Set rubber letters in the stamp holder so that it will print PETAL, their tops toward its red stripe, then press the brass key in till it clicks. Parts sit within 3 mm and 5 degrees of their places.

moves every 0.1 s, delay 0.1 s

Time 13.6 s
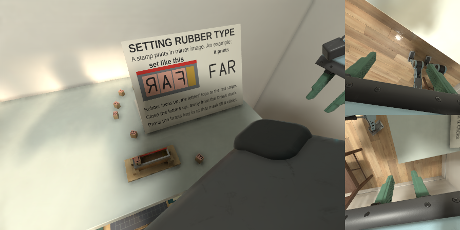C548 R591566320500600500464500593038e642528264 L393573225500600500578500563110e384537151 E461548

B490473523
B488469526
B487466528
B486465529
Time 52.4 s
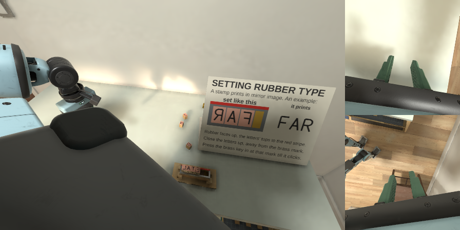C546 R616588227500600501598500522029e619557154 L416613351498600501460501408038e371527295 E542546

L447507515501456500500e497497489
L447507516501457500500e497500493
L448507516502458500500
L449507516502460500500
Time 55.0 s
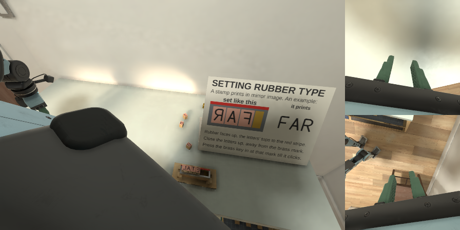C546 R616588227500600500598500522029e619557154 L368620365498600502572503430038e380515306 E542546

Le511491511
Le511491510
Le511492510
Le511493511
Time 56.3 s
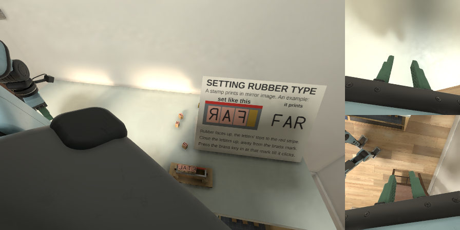C546 R616588227500600501598500522029e620557154 L368621365498600502571503430038e389510313 E542546

B518485439
L500500500 B520484433
B520483429
B520483430
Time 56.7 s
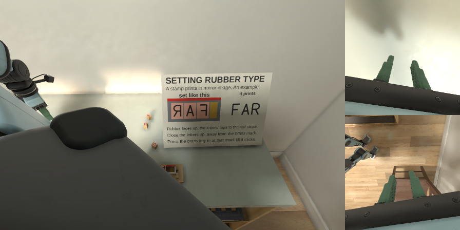C546 R616588227500600501598500522029e619557154 L368620365498600502572503430038e388510313 E542546

B519484434
B516486443
B513489455
B509493468
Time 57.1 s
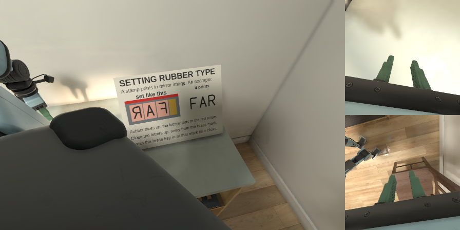C546 R616588228499600501598500522029e619557154 L367620365497600502572503430038e387510313 E542546

B504497483
B501499495
B501500498
B502500494
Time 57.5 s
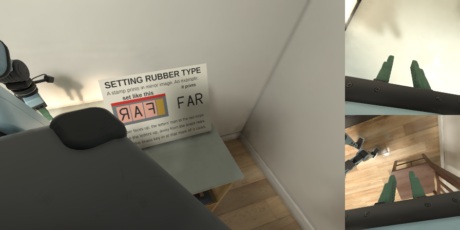C546 R616588228500600501598500522029e620557154 L368620365498600502572503430038e388510313 E542546

B504499489
B505499487
B506499485
B506499484
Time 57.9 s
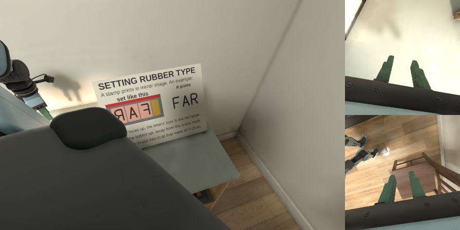C546 R616588228500600501598500522029e619557154 L368620365498600502572503430038e388510313 E542546

B506499484
B505499485
B505499486
B504499488
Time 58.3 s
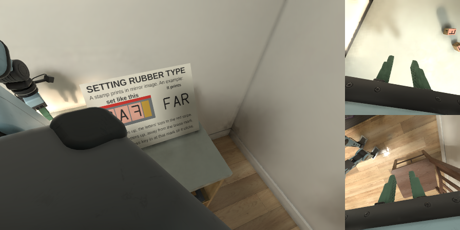C546 R616588228500600501598500522029e619557154 L368620365498600502572503430038e388510313 E542546

B503499491
B502500495
hold
hold
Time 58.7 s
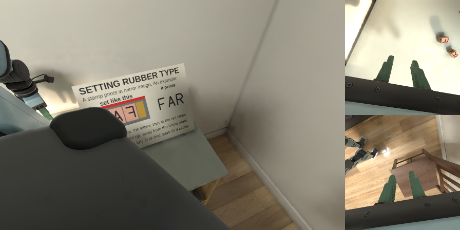C546 R616588228500600501598500522029e619557154 L368620365497600502572503430038e388510313 E542546

hold
hold
hold
hold
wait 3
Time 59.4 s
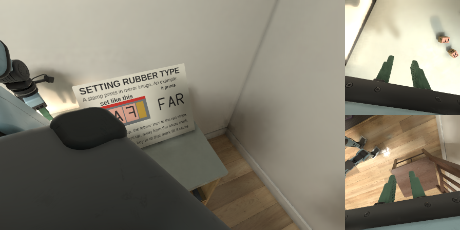C546 R616588228500600501598500522029e619557154 L368620365498600502572503430038e388510313 E542546

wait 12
B501500499
B504498490
B509495474
B514491457
B518488444
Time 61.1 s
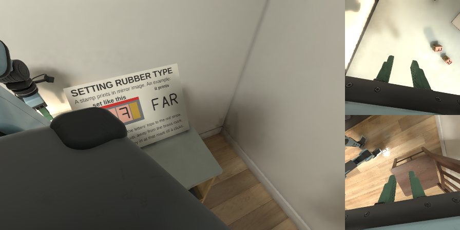C546 R616588227500600501598500522029e620557154 L368621365498600502571503430038e388510313 E542546

B521486436
B523485433
B521486437
B519488444
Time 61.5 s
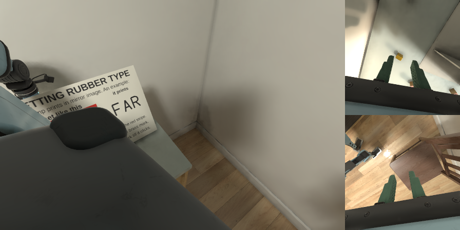C546 R616588227500600501598500522029e619557154 L368620365498600502572503430038e387510313 E542546

B514491457
B509495473
B503498489
hold
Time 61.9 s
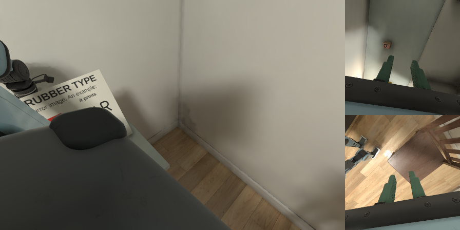C546 R616588228499600501598500522029e619557154 L367620365497600502572503430038e387510313 E542546

hold
hold
hold
hold
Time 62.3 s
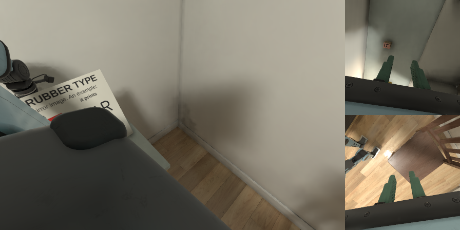C546 R616588228500600501598500522029e619557154 L368620365498600502572503430038e388510313 E542546

hold
hold
L493510511e493518503
L486521521e490534508
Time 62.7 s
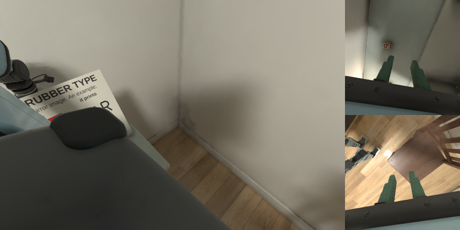C546 R616588228500600501598500522029e619557154 L367621366497600502572503430038e388510313 E542546

L485526523500501500500
L486523519
L492516511
L496509505
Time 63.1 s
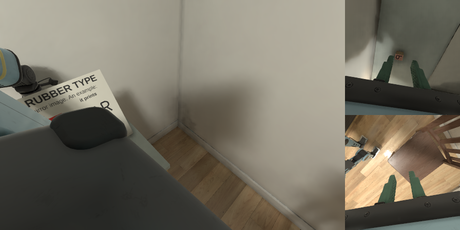C546 R616588228500600501598500522029e619557154 L361632375498600502571503430038e385528318 E542546

hold
hold
hold
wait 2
L501500499
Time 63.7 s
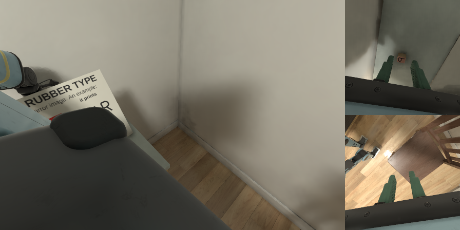C546 R616588228500600501598500522029e619557154 L361632375497600503571504430038e385528319 E542546

hold
hold
hold
L499506501
L498512501
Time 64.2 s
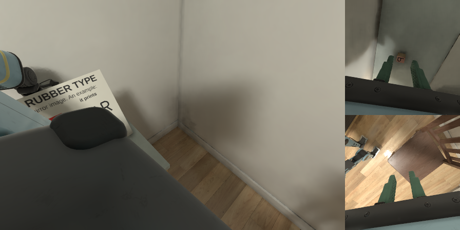C546 R616588228500600501598500522029e619557154 L361632375497600503571504430038e385529319 E542546

L498515501
L497513501500500500490
L498510500
L499506500
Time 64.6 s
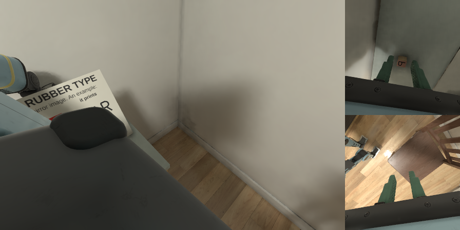C546 R616588228500600501598500522029e619557154 L360638375498600502571503430031e385534320 E542546

hold
hold
L500500501500500500472
hold
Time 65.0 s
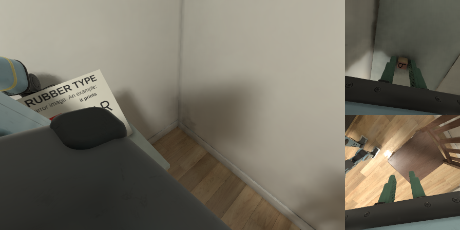C546 R616588228500600501598500522029e619557154 L360639375498600502571503430021e385535320 E542546

L500500500
hold
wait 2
L501487498
L503472496
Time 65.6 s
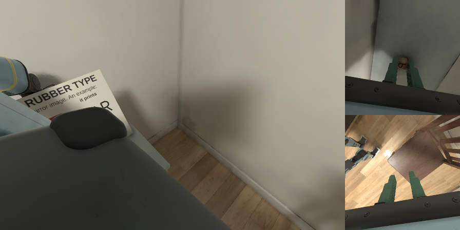C546 R616588228500600500598500522029e619557154 L360638375498600502571503430019e385533320 E542546

L506462489
L509463483
L508470483
L506480487
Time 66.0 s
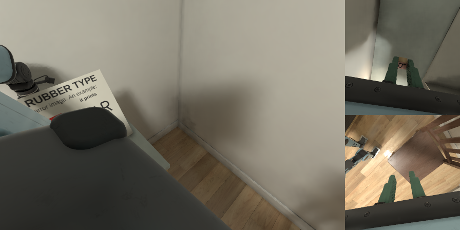C546 R616588228500600501598500522029e619557154 L363622370497600503571504430019e385517314 E542546

L503490493
hold
hold
hold
B499500501
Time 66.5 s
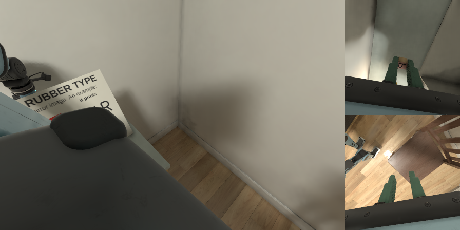C546 R616588228500600501598500522029e619557154 L364620368498600502571503430019e385514312 E542546

B491502507
B477504517
B462506528
L496500496 B451507536
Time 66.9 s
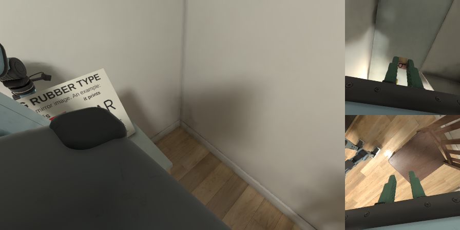C546 R615589227499600500598501522029e618557153 L363620367497600502571503430019e383514311 E542546

B446508539
B449508538
B458507532
B471505522
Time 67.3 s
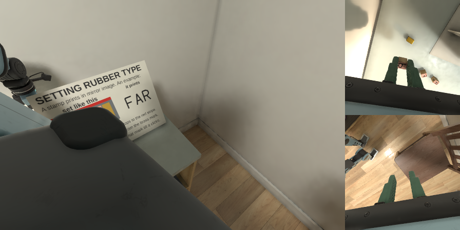C546 R616588228500600501598500522029e619558155 L364620368498600503571503430019e383514310 E542546

B487502510
B491503507
B482507515
B467512526
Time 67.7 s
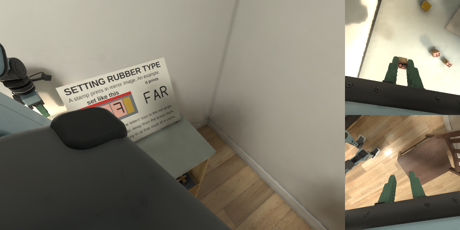C546 R616588228500600501598500522029e619557154 L364620368498600503571503430019e384514312 E542546

B454516535
B448518539
B450517538
B459514531
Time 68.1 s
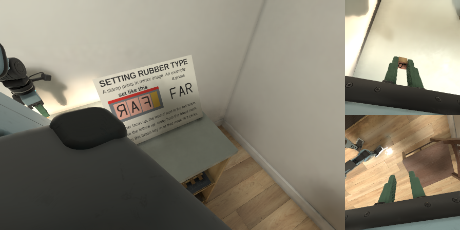C546 R616588228500600501598500522029e619558155 L364620368498600502571503430019e382514310 E542546

B471510522
B486505511
hold
hold
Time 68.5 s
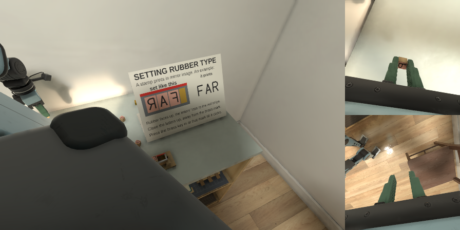C546 R616588228500600501598500522029e621558155 L364620368498600503571503429019e386514313 E542546

hold
hold
hold
hold
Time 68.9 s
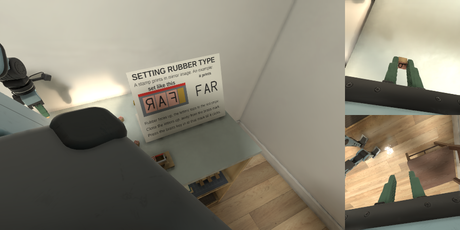C546 R616588228500600501598500522029e619557154 L364620368498600502571503430019e385514312 E542546

hold
hold
Le497502497
Le492505492
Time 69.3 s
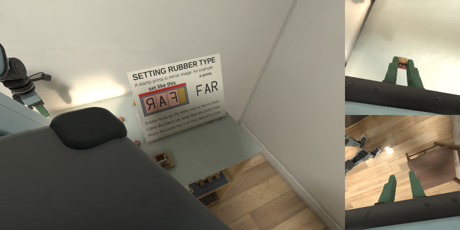C546 R616588228500600501598500522029e619557154 L364620368498600502571503430019e384514311 E542546

Le490508490
Le490508490
Le490509490
Le490509490
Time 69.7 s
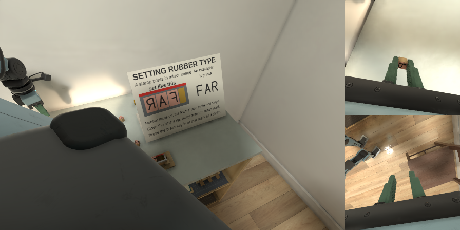C546 R616588228500600501598500522029e619557154 L364620368498600502571503430019e380518307 E542546

Le491510490
Le491511490
Le491512490
Le492511490
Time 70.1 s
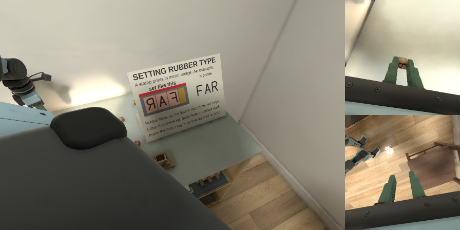C546 R616588228500600501598500522029e619557154 L364620368498600502571503430019e376522303 E542546

Le492512491
Le492514491
Le493514491
Le493515491
